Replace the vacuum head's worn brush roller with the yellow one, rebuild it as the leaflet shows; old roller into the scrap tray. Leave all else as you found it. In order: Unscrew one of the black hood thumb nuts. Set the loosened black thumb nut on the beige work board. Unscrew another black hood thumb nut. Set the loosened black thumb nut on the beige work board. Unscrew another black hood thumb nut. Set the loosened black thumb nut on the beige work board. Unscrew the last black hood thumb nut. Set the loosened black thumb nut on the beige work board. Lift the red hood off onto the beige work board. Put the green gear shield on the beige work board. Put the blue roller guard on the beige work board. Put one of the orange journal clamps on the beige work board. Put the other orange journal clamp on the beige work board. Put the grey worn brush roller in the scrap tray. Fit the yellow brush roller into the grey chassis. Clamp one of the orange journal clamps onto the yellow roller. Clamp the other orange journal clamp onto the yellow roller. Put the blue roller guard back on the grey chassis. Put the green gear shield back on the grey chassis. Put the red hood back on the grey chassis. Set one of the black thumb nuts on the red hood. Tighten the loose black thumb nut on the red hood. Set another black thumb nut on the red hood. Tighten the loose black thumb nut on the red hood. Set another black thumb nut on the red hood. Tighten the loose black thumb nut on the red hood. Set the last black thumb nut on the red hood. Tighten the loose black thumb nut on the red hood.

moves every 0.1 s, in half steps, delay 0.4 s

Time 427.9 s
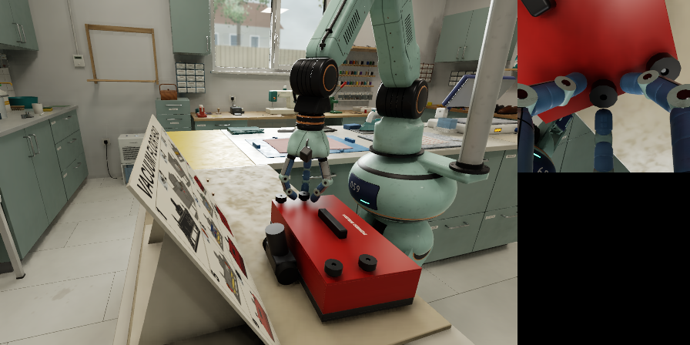C519 R526559396500600500415500553036t500474647i522513646m477513646e570434438

R500500500500392500500
R499500498500392500500
R499500498502392499500
R500500500502392499500
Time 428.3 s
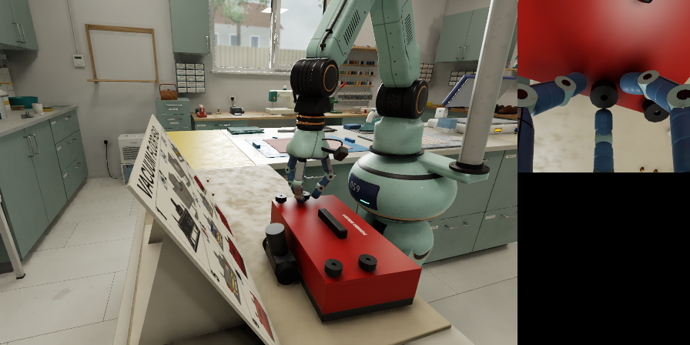C519 R526559396500600500407500464036t500474647i522513646m477513646e570434438

R500500500500388500500
R500500500500388500500
R500500500500392500500
R500500500500390500500
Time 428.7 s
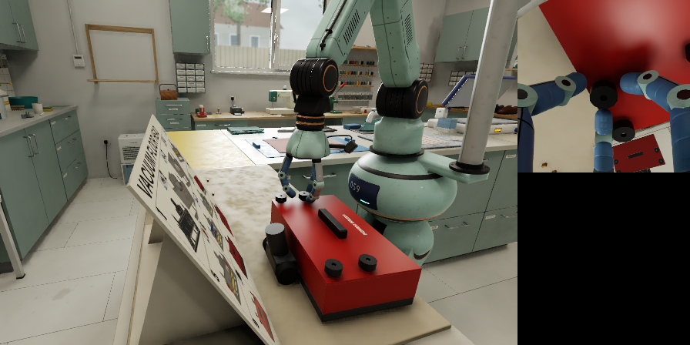C519 R526559396500600500462500407036t500474647i522513646m477513646e569434437

R500500500500390500500
R500500500500392500500
R500500500500390500500
R500500500500390500500
